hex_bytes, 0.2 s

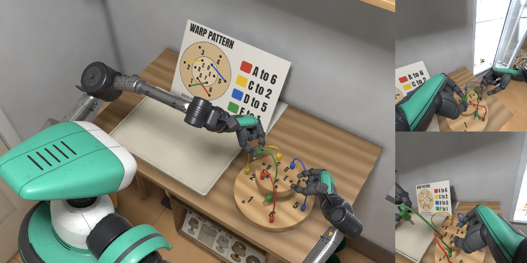R 227 1116 642, -64 62 44, 56 -1 83, 12, tips 15 27 125, 15 66 126, 7 44 74, -10 41 66, -21 39 60. L 112 1031 694, 35 86 -36, -72 0 -69, 2, tips 16 -35 124, 16 -59 125, 7 -45 62, -10 -43 56, -22 -42 51. Base. Camera 1356, -4 80 59, 100 5 0

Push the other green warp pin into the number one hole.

800800800800800800DEB8008008008008008008008008008008008008008008008647CB7BD7EC7CD800FFF800800800800800800800800800800800800800800800800800800
